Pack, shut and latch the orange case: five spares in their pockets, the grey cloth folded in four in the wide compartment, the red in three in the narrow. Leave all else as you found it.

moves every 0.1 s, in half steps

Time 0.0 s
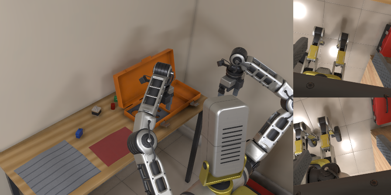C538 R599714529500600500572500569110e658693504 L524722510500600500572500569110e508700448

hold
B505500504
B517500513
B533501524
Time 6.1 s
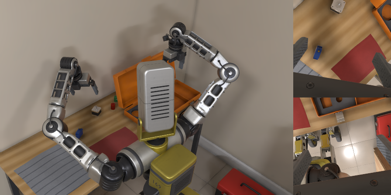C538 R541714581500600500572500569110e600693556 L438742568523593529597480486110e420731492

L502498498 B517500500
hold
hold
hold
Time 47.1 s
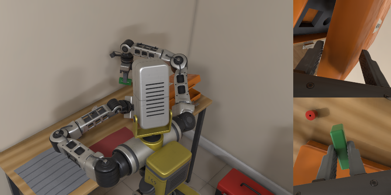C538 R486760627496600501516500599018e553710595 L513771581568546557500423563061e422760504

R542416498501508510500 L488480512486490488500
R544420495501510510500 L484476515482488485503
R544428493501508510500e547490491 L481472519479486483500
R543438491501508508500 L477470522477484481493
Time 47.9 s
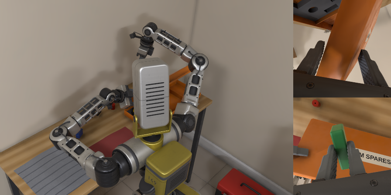C538 R506732622481598506530500596018e576706589 L504761589568547556469449580058e422757505

R556460471503512510500 L473482524479484481500
R554468470503512510500 L474484526479484481500
R548478469501512508500 L472486527479484481500
R542486469501512504500 L472488528479484483496
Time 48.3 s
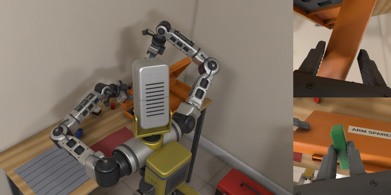C538 R517725615475596510538500592018e588708585 L498757594568546557453468582055e423756506

R536494468500512500500 L472490528479486483500
R531504467500512500500 L472492528479486483500
R529512465498512498500 L470496529480486485500
R529516465498512498500 L468498527482486485497
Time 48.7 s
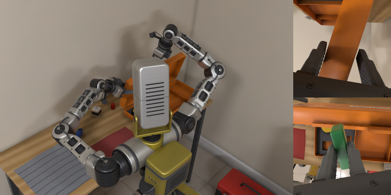C538 R524725608476596513547500588018e595712583 L492755600568547556442488580052e425754508

R524520468498512498500 L470500527481486483500
R520524471498510498500 L472502527481486483500
R515528476497510496500 L470506529482486485500
R508532483497510496500 L470508527482486485496
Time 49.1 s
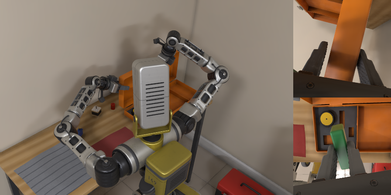C538 R529730601478597514554500584018e600717583 L485756606568546557433507574049e427754510

R499540490497510494500 L473508524482488485500
R493552497495510493500e498518512 L477508522484490486500
R488566502493510491500 L480508517488492490500
R487578506493508491500 L486506512493494493500
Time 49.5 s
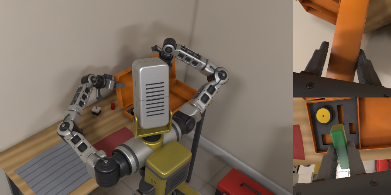C538 R528742600485598511560500580018e600720585 L480758611568546557429523567045e429754512

R485586510493508491500 L493504507
R484588513492508489500 L498500502498498500504
R481582511493506491500 L500500500
R481572509493506493500 L500500500500500500497
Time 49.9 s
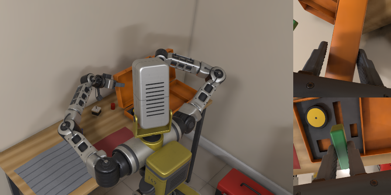C538 R525758603492599507564500577018e597722588 L479758612568546557428525565049e430754513

R481564511495506495500
R482560513495504495500
R482556513495504495500e474500516
R480552515495504497500
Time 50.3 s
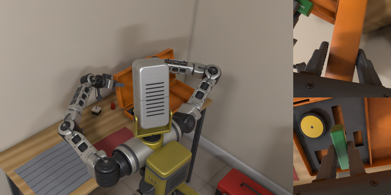C538 R520774605498600502567500574018e592722591 L479758612568546557429525565046e430754513

R480548515498502498500
R482542515498502498500
R486532512498502498500
R489522508500502498500
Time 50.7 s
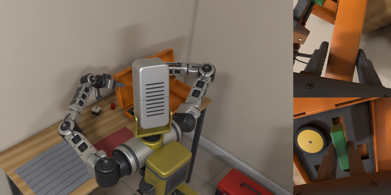C538 R516784608499600500569500573018e587721594 L479758612568546557429525565046e430754513

R495510505
hold
hold
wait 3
L498500500
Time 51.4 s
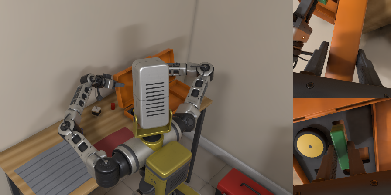C538 R516785609500600500569500572018e586721594 L479758612568546557429525565046e430754513

hold
hold
hold
R500502498
R500508498
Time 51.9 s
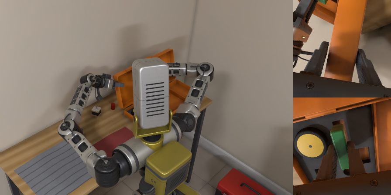C538 R515785609500600500569500572018e586721594 L479758612568546557429525565046e430754513

R500510500
R500510500
R500510498
R502512498498500500500
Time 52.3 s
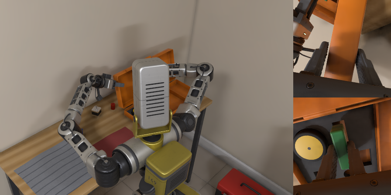C538 R515787609500600500569500572018e585721594 L479758612568546557429525565046e430754513

R502512500
R500510500
R500510500
R500510500
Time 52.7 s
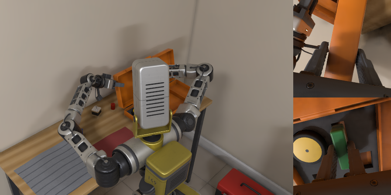C538 R516790609500600499569501572018e585722595 L479758612568546557429525565046e430754513

R500512500
R500512500
R500510500
R500510500
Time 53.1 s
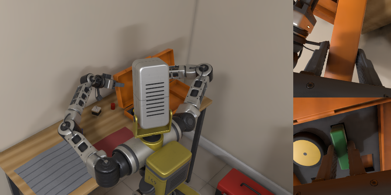C538 R516793609500600500569501572018e585723595 L479758612568546557429525565046e430754513

R500512500
R500512500
R500510500
R500500500
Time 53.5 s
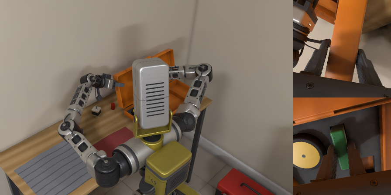C538 R516794609500600500569500572018e585723595 L479758612568546557429525565046e430754513

hold
hold
hold
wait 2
R500500500500500500515
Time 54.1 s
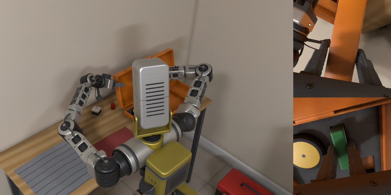C538 R516794609500600499569501572023e585723595 L479758612568546557429525565046e430754513

R500500500500500500510
hold
hold
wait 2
R500486498 L502502500
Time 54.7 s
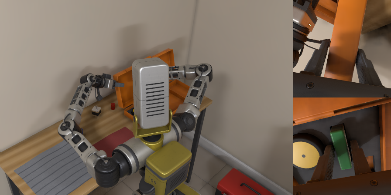C538 R516794609500600499569501572028e585723595 L479758612568546557429525565046e430754513

R500472498 L504502501
R502458498
R502450500502498500504 L502500500
R504440497502498502500
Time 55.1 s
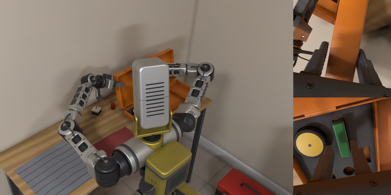C538 R516786608500600500569500573028e586721594 L479758612568546557429525565046e430754513

R507434495502496502500
R509430493502494502500
R511428490505494503500
R515424490505494505500
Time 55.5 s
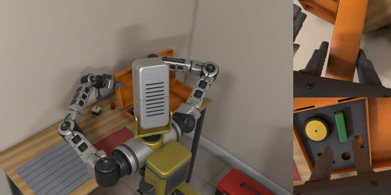C538 R518768606497600503566500576032e590718590 L479758612568546557429525565046e430754513

R518420487505490507505
R520414485507488509500e528504484 L505498495503502504500
R524410482510486511504 L512494488507506507500
R526412482510484513500 L519492481512508510500
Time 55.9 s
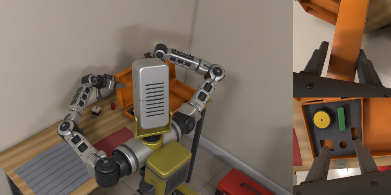C538 R522752604490599508559500581041e596718587 L480758611568546557429521567046e429754512

R524416482510482513504 L525490476516510514506
R518428485508482511500 L530492473518514515500
R511440490505484509500 L534494471519516517503
R502454498503484506500 L536496468521516517500
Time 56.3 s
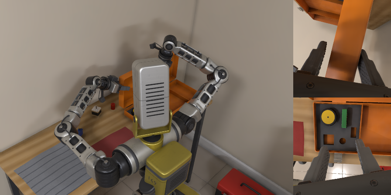C538 R526736600479597512548500588045e599718583 L486756605568547557435504575052e427754510

R495462505503484504500 L534498469521514519500
R486468512500484502500 L534502471521514519500
R481472519500484502500 L534502471521516517504
R475476522501484504500 L534506471521516517500
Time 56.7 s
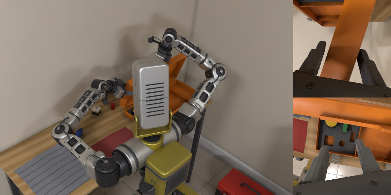C538 R523727603475596509536500593045e596713583 L495756598568547557446480582055e424755508

R473480524501484504500 L532510471523516519500
R474484526502484502500 L532512471523516519500
R472490528502484500500 L530514471523516519503
R466502527500484500500 L530516471523516519500
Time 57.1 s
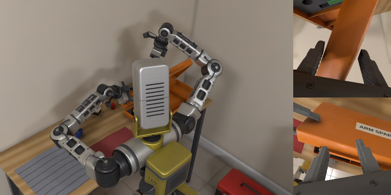C538 R518724608474596507525500597045e590709584 L501758592568546557458461582058e423756506

R457512527500486498500 L530520473523518521500
R447524526499484496500e456492519 L529522475523518521500
R439532523499484496500 L529524475525516520500
R435540522499484496500 L527528476525516520500
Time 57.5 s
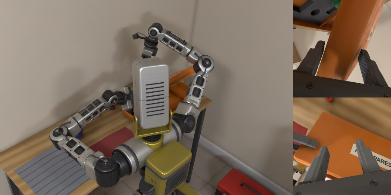C538 R505730615476597503512500599045e581706587 L508764586568546557478438576058e422757505

R434544518501486496500 L527530476525518520503
R437548513501486496500 L523528478523518519500
R443550509501488496500 L519526481521516517500
R447554500499490494500 L514522486516512514500
